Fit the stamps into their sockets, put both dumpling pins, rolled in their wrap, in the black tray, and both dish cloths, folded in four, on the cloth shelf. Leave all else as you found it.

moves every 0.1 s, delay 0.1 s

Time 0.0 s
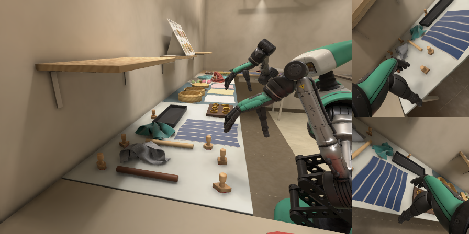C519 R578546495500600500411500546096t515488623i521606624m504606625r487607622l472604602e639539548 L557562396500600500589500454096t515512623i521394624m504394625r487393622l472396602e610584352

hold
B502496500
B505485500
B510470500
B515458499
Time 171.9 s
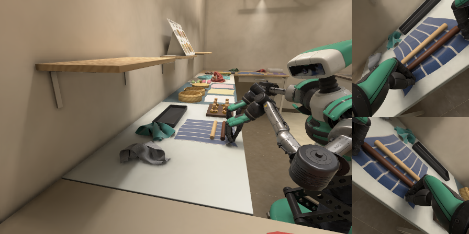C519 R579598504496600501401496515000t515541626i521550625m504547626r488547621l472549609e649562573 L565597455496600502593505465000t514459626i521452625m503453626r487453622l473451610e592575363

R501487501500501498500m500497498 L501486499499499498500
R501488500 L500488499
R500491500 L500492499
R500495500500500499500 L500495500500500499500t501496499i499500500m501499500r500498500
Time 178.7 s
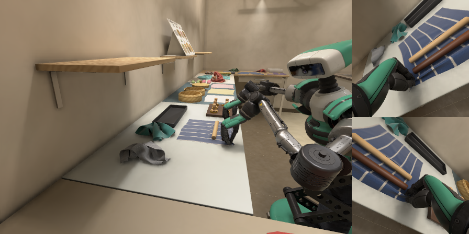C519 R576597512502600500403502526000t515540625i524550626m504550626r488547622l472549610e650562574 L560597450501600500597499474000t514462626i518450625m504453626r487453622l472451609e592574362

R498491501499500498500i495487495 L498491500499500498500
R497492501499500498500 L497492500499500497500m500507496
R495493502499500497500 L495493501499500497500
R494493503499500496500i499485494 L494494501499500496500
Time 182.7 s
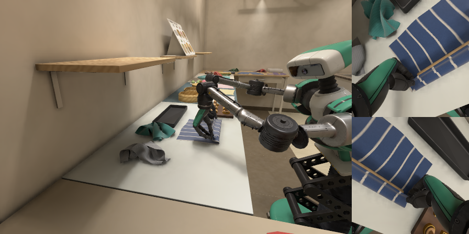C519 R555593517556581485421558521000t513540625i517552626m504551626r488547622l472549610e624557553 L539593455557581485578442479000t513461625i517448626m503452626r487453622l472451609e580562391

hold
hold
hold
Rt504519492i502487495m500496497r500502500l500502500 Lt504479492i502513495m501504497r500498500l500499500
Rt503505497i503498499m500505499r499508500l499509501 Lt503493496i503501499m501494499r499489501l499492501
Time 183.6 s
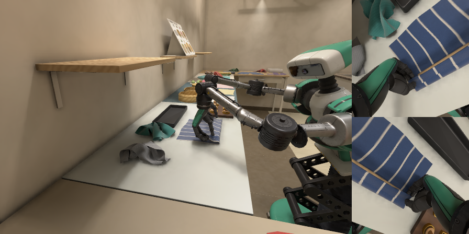C519 R555593517557581485422559521018t515529624i520563626m504563625r487565622l471568610e623557552 L538593455557581485578441480018t516470624i520437625m504437625r487434622l471432610e580562392

Rt500497500 Ll501497499
hold
Lm500499500
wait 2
R500497500500500501500 L500498500501500501500
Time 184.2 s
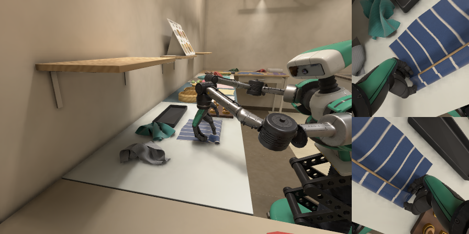C519 R555593517557581485422559521031t515524624i521570625m504570625r488571621l472572609e623557552 L538593455557581485578441480032t515477624i521430625m504430625r488429622l473428609e580562392

R498495500500500502500 L500495500501500502500
R496492501501500504500 L498492501501500504500
R495489502502500507500 L496489502502500507500
R493487502503500509500 L493487503502500509500
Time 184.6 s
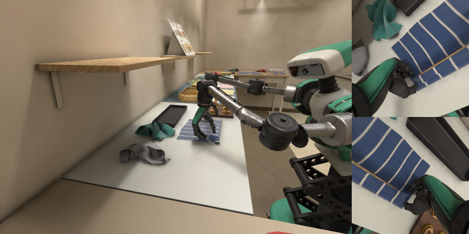C519 R554591518553583486419555521031t515524624i521570625m504570625r488571621l472572609e623557552 L537591455553584486581445479032t515477624i521430625m504430625r488429622l473428609e580561392

R490487503503500511500 L490487504503500511500
R485492504503500513500 L485492505503500513500
R481498504503500514500 L480498505503500513500
R478503505504500514500 L477504507504500514500
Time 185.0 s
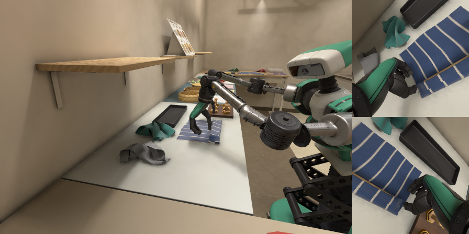C519 R547587519538592490411539523031t515524624i521570625m504570625r488571621l472572609e625555554 L531587457538592490589461477032t515477624i521430625m504430625r488429622l473428609e580560390

R477505506504500514500e502501502 L475507508504500514500
R475506505504500514500e502501502 L474506509504500514500
R474506506503500514500 L475505509504500514500
R475509506503500513500 L476508507504500514500
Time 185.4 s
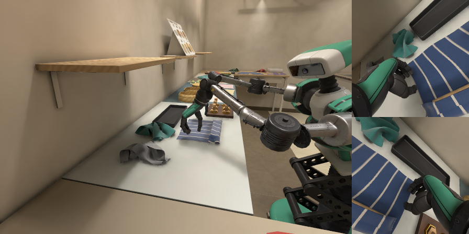C519 R536590522518598496405519525031t515524624i521570625m504570625r488571621l472572609e626555555 L519589461518598495595481475032t515477624i521430625m504430625r488429622l473428609e580561390

R477509506503500513500 L477507506504500513500
R483509504503500510500 L483509504503500510500
R490508503502500506500 L490510504502500506500
R495510501501500503500 L495510502501500503500
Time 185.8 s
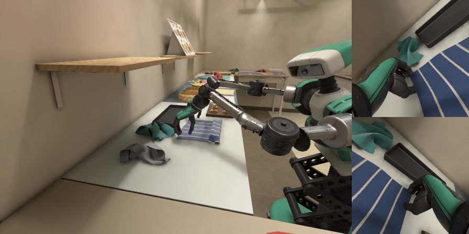C519 R526594524502600500403502525031t515524624i521570625m504570625r488571621l472572609e625559555 L510593464502600499597498474032t515477624i521430625m504430625r488429622l473428609e581564389

R498511501 L498510500e501501497
R500509500 L500509499
R501507500 L501506499
R501506500 L501505499
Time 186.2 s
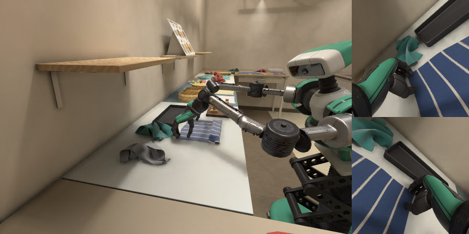C519 R525598524501600500403501525031t515524624i521570625m504570625r488571621l472572609e625560555 L509597464500600500597500474032t515477624i521430625m504430625r488429622l473428609e581565389

hold
R501504500 L500501501
Ri500499500
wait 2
Rt500504500i500496500m500495500r500496500l501495500 Lt500496500i500505500m500505500r500506500l500505500
L500500500
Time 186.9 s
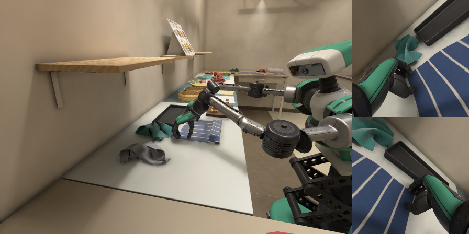C519 R526598524500600500403500525031t515524624i521570625m504570625r488571621l472572609e626561555 L509598464500600500597500474032t515477624i521430625m504430625r488429622l473428609e581566388

Rt500504500i500496500r500496500l500495500 Lt500496500i500505500m500505500r500506500l500505500
Rt500504500i500496500m500495500r500496500l500495500 Lt500496500i500505500m500505500r500506500l500505500
Rt500504500i500496500r500496500l500495500 L499500500i500505500m500505500r500506500
Rt500504500i500496500m500495500r500496500l500495500 Lt500497500i500505500m500505500r500506500l500504500
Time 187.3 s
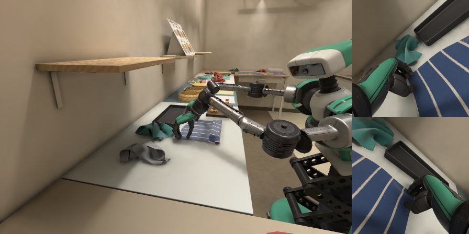C519 R526598524500600500403500525023t515527624i521565625m504565625r488566621l472566609e626561555 L509598464500600500597500474022t515472624i521435626m504436625r488436622l472434609e581566388

Rt500505500i500496500m500495500r500496500l500495500 Lt500496500i500506500m500505500r500506499l500504500
Ri500496500m500495500r500496500l500495500 Li500506500m500505500r500506499l500504500
Rt500505500i500496500m500495500r500496500l500495500 Lt500496500i500506500m500505500r500506500l500504500
Rt501505500i500496500m500495500r500496500l500495500 Lt500496500i500506500m500505500l500504500
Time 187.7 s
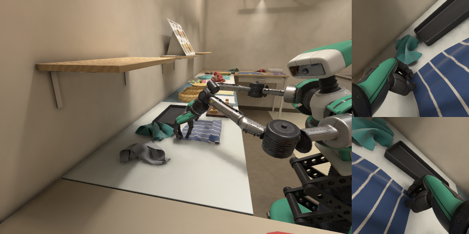C519 R526598524500600500403500525013t514531624i521560625m504558625r488561621l472560609e626561555 L509598464500600500597500474011t515468624i521442626m504442625r488444621l472439609e581566388

Rt501506500i500496500m500495500r500496500l500495500 Li500506500m500505500r500505500l500504500
Rt501506500i500496500m500495500r500496500l500495500 Lt500496500i500506499m500505500r500505500l500504500
Rt500506500i500495500m500495500r500496500l500495500 L500501500t500496500i500506498m500506499r500505500l500504500
R501504501t500506500i500495500m500495500r500496500l501495500 Lt500496501m500505500l500504500
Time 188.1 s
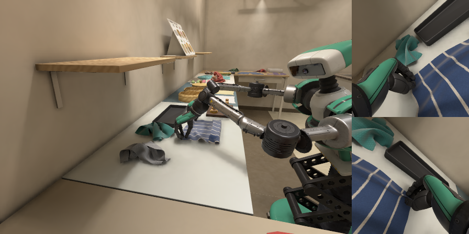C519 R526598524501600500403501525004t515535625i521555625m504552625r488556621l472554609e626561555 L509598464500600500597500474000t515464624i521449626m504448626r488450622l472444609e581566388

Rt500507500i500495500m500495500r500495500 L501501499t500495500l500504500
R502504501500501500500t500508499i500495499r500495500 L502500499t500494500l500505500
R503505500t500505498i500497499m500498499r500495500 L502501499t500492499
R503505500t500510497i500494498m500496498 L502501499
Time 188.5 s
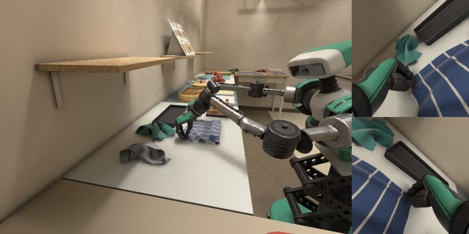C519 R526598524500600500403500525000t515538626i521552626m504549627r488550622l473549609e626561555 L510598463500600500597500474000t515461625i522451625m504453626r488453622l472449609e581566388

R503505500t501514495i499492497m500495497 L502501499t500494499i499500500m500501499
R503504500 L502501500t501492497i499503499m500503499
R503504500t501513496m501495498 L503501500t501489496i499506498m501504498
R503504500 L503502500
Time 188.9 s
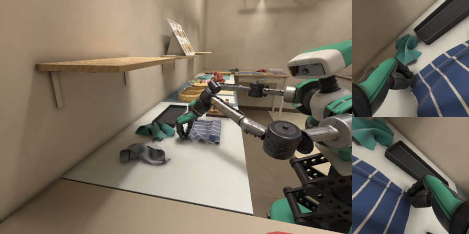C519 R527598524500600500403500526000t515540625i521552626m503549626r488547622l473549609e627561556 L511598463500600500597500474000t515458625i521448626m504452626r488453622l472451609e581566387

R504503499 L502501499
R504503499 L502501499
R503503499 L502501499
L502501499
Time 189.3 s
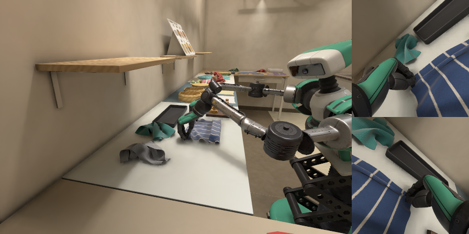C519 R528598523500600500403500526000t515540625i521553626m504549626r488547621l473549609e627561557 L512598463500600500597500474000t515457625i521449626m504453625r488453622l472451609e581567386

R502503500
R502504500
hold
hold
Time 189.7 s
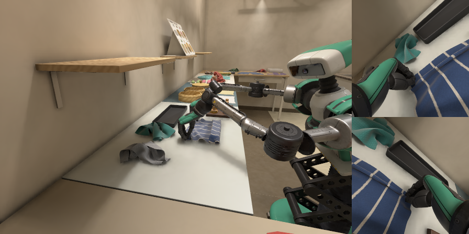C519 R529598523500600500403500526000t515540625i521553626m504549626r488547621l473549609e628561557 L512598463500600500597500474000t515457625i522449626m504453625r488453622l472451609e581567386

L500500501
L500498501
L500493501
L499489500
L498489500
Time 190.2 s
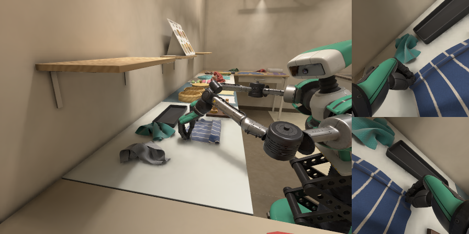C519 R529598523500600500403500526000t515540625i521553626m504549626r488547621l473549609e628561557 L512597463500600500597500474000t515457625i522449626m504453625r488453622l472451609e581566386

L498490500
L500493501
L500495501
hold
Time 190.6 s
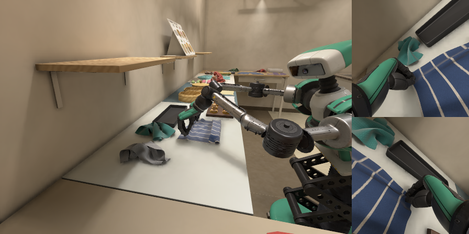C519 R529598523500600500403500526000t515540625i521553626m504549626r488547621l473549609e628561557 L512593463500600500597500474000t515457625i522449626m504453625r488453622l472451609e581565387

Lt500499500i499501500m500497500r500496500l500496500
hold
Lt500499499
Lt500497499i500503499
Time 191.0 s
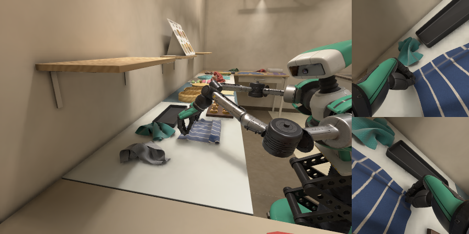C519 R529598523500600500403500526000t515540625i521553626m504549626r488547621l473549609e628561557 L512592463500600500597500474000t515458625i521448626m504451625r488451622l472449609e581564387

Lt500496498i500504498
Lt501495498i500505498m500500499
Lt501494498
Lt501492497i499506498m500501499
Lt501491497
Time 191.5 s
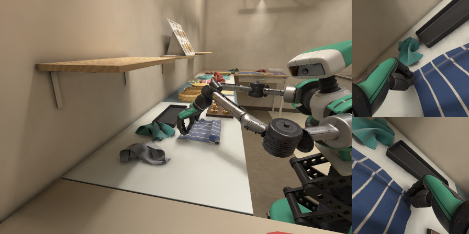C519 R529598523500600500403500526000t515540625i521553626m504549626r488547621l473549609e628561557 L512592463500600500597500474000t515456624i521448626m504450625r488449622l472447609e581564387

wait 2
Lt501494498i499505498r500499500l500499501
L500500501t500505500i500495500m499491501r499491501l499490502
Lt500522501i500482501m499476501r499479501l499480502
Lt501525501i501471500m500470502r500475500l500476500
Lt500526500i500478499m500481499r501483499l501478498
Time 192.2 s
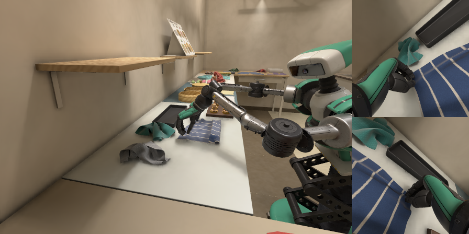C519 R529598523500600500403500526000t515540625i521553626m504549626r488547621l473549609e628561557 L512592463500600500597500474016t515467625i521438627m503436626r487436623l471433611e581564387

Li500487498m501489499r501490499
Lr500493499l501494499
Li500498500
hold
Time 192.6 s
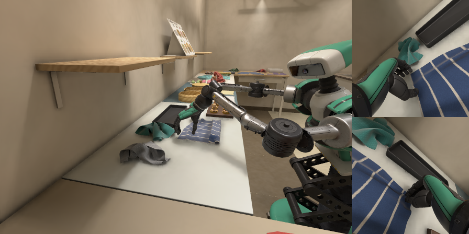C519 R529598523500600500403500526000t515540625i521553626m504549626r488547621l473549609e628561557 L512592463500600500597500474053t515487624i521419625m504420625r488420622l472416609e581564387

hold
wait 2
L500502500
L500503500
L500505500
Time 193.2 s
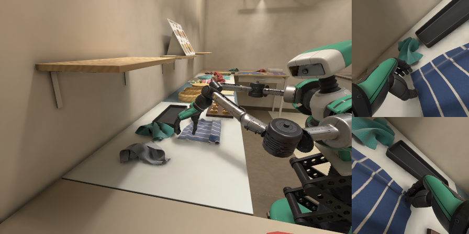C519 R529598523500600500403500526000t515540625i521553626m504549626r488547621l473549609e628561557 L512592463500600500597500474054t515487624i521419625m504419625r487418621l472416609e581564387

L500507500
L500509501
L501510501
L500510502500500501500
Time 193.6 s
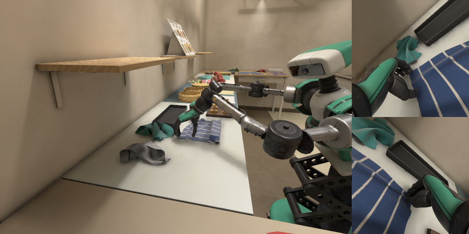C519 R529598523500600500403500526000t515540625i521553626m504549626r488547621l473549609e628561557 L512596463500600500597500474054t515487624i521419625m504419625r487418621l472416609e581566387

L499508501
L500505500
L500503500
L500503500
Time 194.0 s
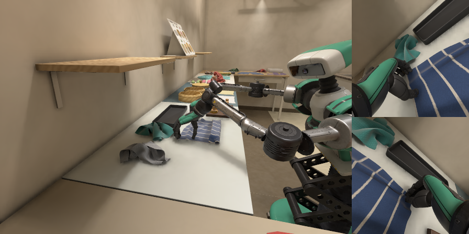C519 R529598523500600500403500526000t515540625i521553626m504549626r488547621l473549609e628561557 L512598464499600500597501474053t515487624i521419625m504419625r487418621l472416609e581567386

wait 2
Lt501494500i500505500m500505500r500505500l500505500
hold
L500504499i500505500r500505500
L500504499t500495500i500505500m500505500r500505500l500505500
L500504499i500505500m500505500r500505500l500505500
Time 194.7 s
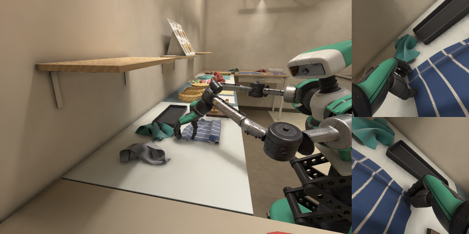C519 R529598523500600500403500526000t515540625i521553626m504549626r488547621l473549609e628561557 L512598464499600500597501474046t515484624i521423625m504424625r487423621l472421609e581567386

Li500505500r500505500l500505500
L500504499t500496500i500505500m500505500r500505500l500505500
L501504499t500495500i500505500m500504500r500504500l500505500
Li500505500m500504500r500505500l500505500
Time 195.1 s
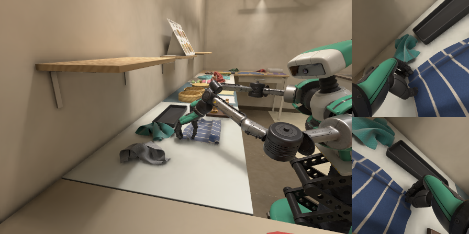C519 R529598523500600500403500526000t515540625i521553626m504549626r488547621l473549609e628561557 L513598463499600500597501474039t515482624i521429625m504429625r487429621l472427609e581568386

L501504499t500495500i500505500m500504500r500504500l500505500
Lt500495500i500505500m500504500r500504500l500505500
L501503500t500495500i500505500m500504500r500505500l500505500
Lt500494500i500505500m500504500l500506500
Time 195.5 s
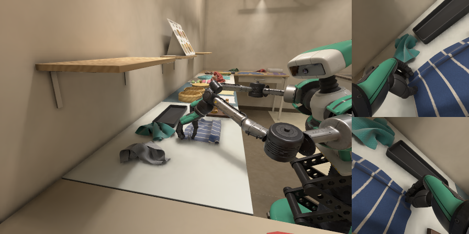C519 R529598523500600500403500526000t515540625i521553626m504549626r488547621l473549609e628561557 L513598463499600500597501474030t515479625i521435625m504434625r487434621l472433609e582568385

L500503499t500494500i500505500m500504500r500505500l500506500
L500503499t500493500i500505500m499504500r500505500l501506500
L501503499t500493500i500505500m499505500l501506500
L501503499t500492500i500506500m500505500r500505500l500506500
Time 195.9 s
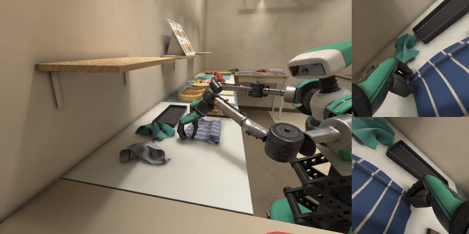C519 R529598523500600500403500526000t515540625i521553626m504549626r488547621l473549609e628561557 L514598463499600500597501474021t515475625i521441626m504439625r487440621l472441609e582568385

L501503499t500492499i500506500m500505500r500505500l500505500
Lt500491499i500506500m500505500r500505500l500506500
L501503500t500492499i500506499m500505500r500505500l500505500
L501503500t500494500i500506499m500505500r500505500
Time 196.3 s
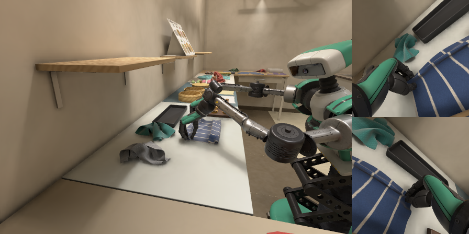C519 R529598523500600500403500526000t515540625i521553626m504549626r488547621l473549609e628561557 L515598463499600500597501474007t515468625i521447626m504445625r487446622l472447610e582568384

L501503499t500494500m500505500r500505500
L501503499t500494500m500505500r500504500
L501504499t500496499m500502500
L502504499t501492498i499505498m500502499
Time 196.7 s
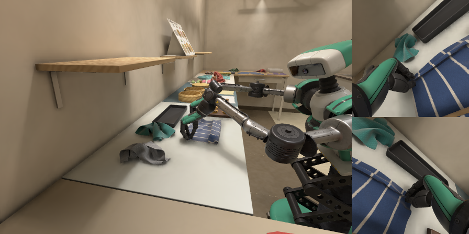C519 R529598523500600500403500526000t515540625i521553626m504549626r488547621l473549609e628561557 L515598463499600500597501474000t515463625i522451625m504451626r487452622l472451609e582568384

Lt501488496i499508497m501503498
L501504499
L501503499
hold
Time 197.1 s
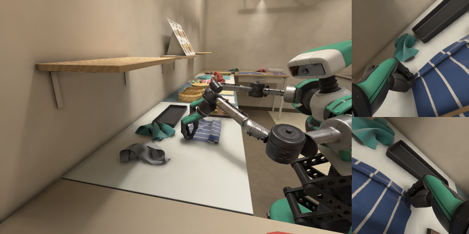C519 R529598523500600500403500526000t515540625i521553626m504549626r488547621l473549609e628561557 L516598463499600500597501474000t515462625i522451625m504452625r487453622l472451609e582568383

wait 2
R501502500t501519493i499489496m501494497 Lt502483494i498510496m500504498
R502500500t502526489i499485494m501492496 L501501499t503475490i497514494m500506497
R502497500t503527489 L501498499
R502493500 L502494498e500494497
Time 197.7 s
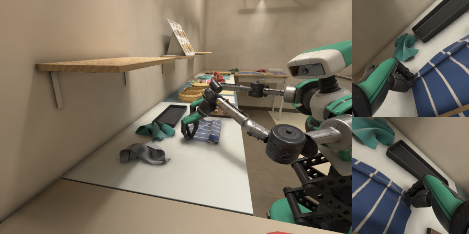C519 R530598523500600500403500526000t515540625i522552626m504549626r488547621l473549609e628561557 L516598462499600500597501474000t515462625i523451625m504452625r487453622l472451609e582568383

R502488500500500501500 L504491497t502475489
R503486500t502525489m501491495 L505489497
R505485499500500501500e503491502 L506487497
R506484499 L506486496500500501500
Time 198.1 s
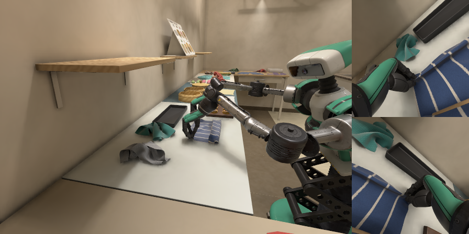C519 R530593523500600500403499526000t516542625i525551626m504549627r488547621l473549609e628560558 L518595462499600500597501474000t517461625i526452625m504453625r487453622l472451609e582566382

R506484499500500501500 L506486496
R507487498 L507488497
R508488498501500501500 L507489497501500501500
R508488499 L508489498
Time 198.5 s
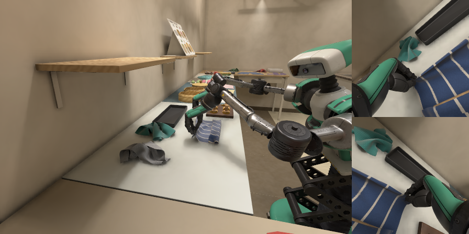C519 R533587522498600500403498526000t516542625i525551626m505549627r488547621l473549609e630557559 L520589460498600500597502474000t516461625i526452625m504453625r487453622l472451609e583564380

R509487499500500501500 L508489498500500501500
R511487499500500501500 L508489498500500501500
R512488497500500501500 L508490497500500501500
R512490496501500501500 L509491497500500501500
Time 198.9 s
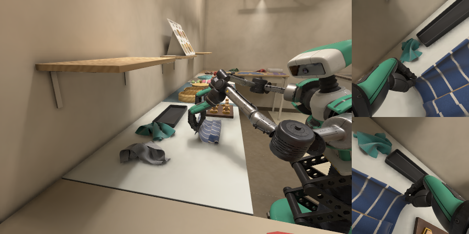C519 R537582522496600501403496526000t516542625i525551626m505549627r488547621l473549609e632555561 L524584459496600501597504475000t516461625i526452625m504453625r487453622l472451609e583563378

R512491496501500501500 L510492497500500502500
R513491496500500502500 L511493496
R514491497 L511494496501500501500
R513492497500500501500 L512495497501500501500
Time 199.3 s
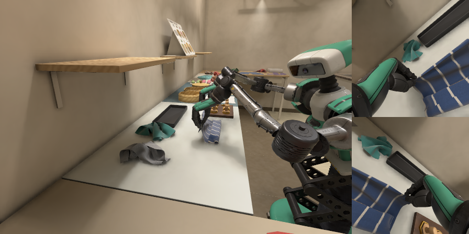C519 R542577520494600502404493526000t516542625i525551626m505549627r488547621l473549609e635554563 L528581458494600501596507475000t516461625i526452625m504453625r487453622l472451609e584562375

R511494497 L510496497
R509496498501500500500e504495503 L507496498
R506497499 L504497500500500501500
R503498499500499500500 L502498500
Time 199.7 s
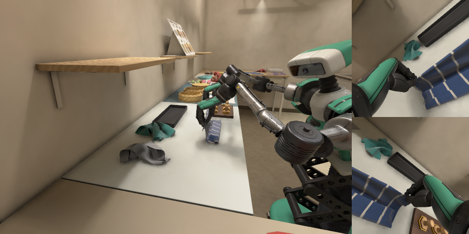C519 R547575519492600502404492526000t516542625i525551626m505549627r488547621l473549609e637553565 L532578457492600502596508475000t516461625i526452625m504453625r487453622l472451609e585562373

R502498499
R501499500500500500500
hold
R500500500
